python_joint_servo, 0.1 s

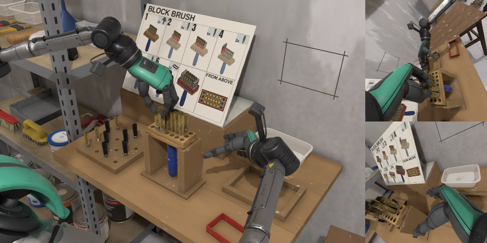R joints 57 47 -44 76 -71 55 -158, 615 -166 146, -19 86 -47, 98 13 -17, 96, tips 15 -12 123, 21 106 124, 4 106 125, -12 107 122, -28 104 102. L joints 96 28 -75 93 81 -67 -5, 547 -28 238, 18 7 -98, -39 92 -1, 12, tips 15 -33 125, 24 -60 126, 6 -61 125, -10 -41 63, -22 -40 57. Torso joints 231. Base. Camera -27 -575 692, 66 54 -53, 63 -78 -1
right.servo_j([1.000, 0.818, -0.763, 1.321, -1.233, 0.954, -2.753])
right.gripper.move(0.096)
right.move_thumb(0.015, -0.012, 0.123)
right.move_index(0.021, 0.106, 0.124)
right.move_middle(0.004, 0.106, 0.125)
right.move_ring(-0.012, 0.107, 0.122)
right.move_little(-0.028, 0.104, 0.102)
left.servo_j([1.682, 0.493, -1.301, 1.627, 1.413, -1.164, -0.092])
left.gripper.move(0.012)
left.move_thumb(0.015, -0.033, 0.125)
left.move_index(0.024, -0.060, 0.126)
left.move_middle(0.006, -0.061, 0.125)
left.move_ring(-0.010, -0.041, 0.063)
left.move_little(-0.022, -0.040, 0.057)
torso.move(0.231)
base.move(0.000, 0.000, 0.000)

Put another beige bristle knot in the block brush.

right.move_ring(-0.013, 0.107, 0.122)
left.servo_j([1.689, 0.490, -1.295, 1.621, 1.419, -1.172, -0.095])
left.move_ring(-0.010, -0.041, 0.065)
left.move_little(-0.022, -0.040, 0.058)
